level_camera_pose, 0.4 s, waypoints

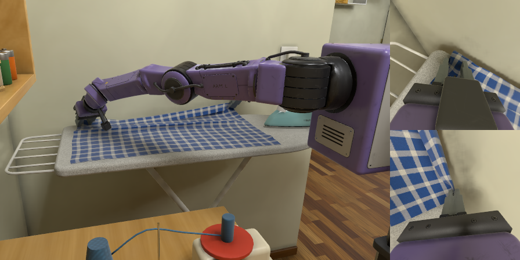R 171 330 1315, -42 78 46, -17 -57 81, 3. L -395 356 1101, -48 66 58, 77 0 64, 31. Camera 1256, 1 32 95, 100 -3 0
R543582579458578546483443581003 L401589525452566558577500564031

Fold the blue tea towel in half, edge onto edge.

R543583579458578546483443581000 L403590527452566558577500564013
